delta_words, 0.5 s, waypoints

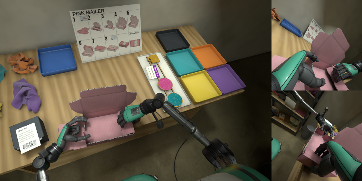R 66 808 300, -11 99 -2, -96 -11 -26, 41, tips 15 19 124, 21 74 126, 4 76 126, -12 73 122, -28 74 109. L -135 788 264, 94 12 32, 31 8 -95, 64, tips 17 -7 125, 23 -80 125, 8 -91 126, -10 -40 65, -22 -39 59. Base. Camera 1654, 11 84 53, 99 -13 0

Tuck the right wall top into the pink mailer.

R right 9 down 12 away 3 tipaway 1 tipright 4 close 13t500508499i500495499m500495499r500496499l500495500 L down 6 away 1 tipnear 1 open 3t497502500i500500500m496497500r500500500l500500500 B500500500
